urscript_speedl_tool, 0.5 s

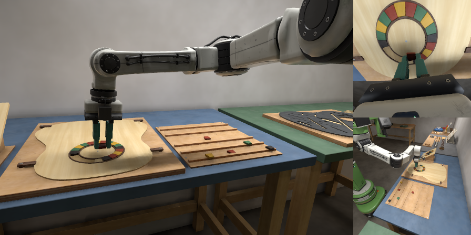R -201 247 590, -6 100 -6, 91 7 41, 22. Base. Camera 295, 1 27 96, 100 -4 0

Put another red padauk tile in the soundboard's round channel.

speedl(in_tool([0.026, -0.120, 0.031, 0.03, 0.00, -0.56]), a=5)
rq_move(221)
set_base([0.000, 0.000, 0.000])
